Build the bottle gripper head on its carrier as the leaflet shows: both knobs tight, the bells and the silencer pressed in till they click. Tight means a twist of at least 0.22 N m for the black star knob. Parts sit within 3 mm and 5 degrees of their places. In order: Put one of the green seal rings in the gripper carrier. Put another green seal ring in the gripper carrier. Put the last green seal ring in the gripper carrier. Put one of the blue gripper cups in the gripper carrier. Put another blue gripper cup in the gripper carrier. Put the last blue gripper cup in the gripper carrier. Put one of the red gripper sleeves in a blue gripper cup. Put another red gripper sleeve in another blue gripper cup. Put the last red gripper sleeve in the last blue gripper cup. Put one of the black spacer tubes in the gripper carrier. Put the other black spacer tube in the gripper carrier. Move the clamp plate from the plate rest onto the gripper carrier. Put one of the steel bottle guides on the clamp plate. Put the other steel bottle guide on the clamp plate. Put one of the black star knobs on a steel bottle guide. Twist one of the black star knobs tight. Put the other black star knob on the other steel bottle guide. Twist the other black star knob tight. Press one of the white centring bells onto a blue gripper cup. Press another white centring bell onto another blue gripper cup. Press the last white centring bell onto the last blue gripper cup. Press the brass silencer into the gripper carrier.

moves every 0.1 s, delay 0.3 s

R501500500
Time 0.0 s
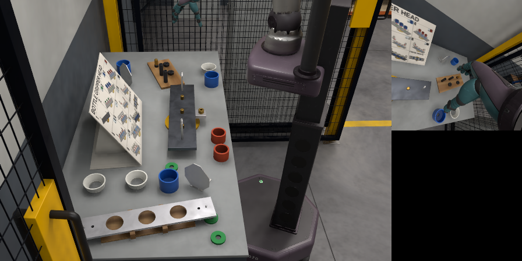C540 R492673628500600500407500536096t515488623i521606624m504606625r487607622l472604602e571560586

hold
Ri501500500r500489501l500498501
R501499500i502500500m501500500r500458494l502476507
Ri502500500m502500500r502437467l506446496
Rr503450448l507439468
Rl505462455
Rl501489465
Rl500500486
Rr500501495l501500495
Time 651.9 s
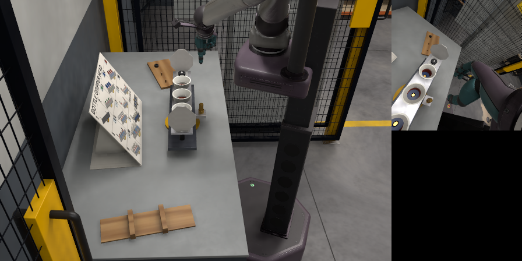C540 R506688583500600500506500600053t515513624i524580626m507580626r490540566l479539559e553586499

done
